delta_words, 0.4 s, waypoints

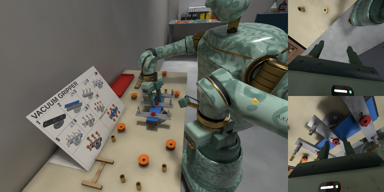R 32 467 645, 16 97 -17, 71 1 71, 43. L 140 384 268, 0 100 1, 93 0 38, 74. Base. Camera 566, -4 55 83, 100 7 0

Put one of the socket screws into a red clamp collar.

R left 7 up 41 away 26 tipaway 3 cw 6 L right 0 B500500500
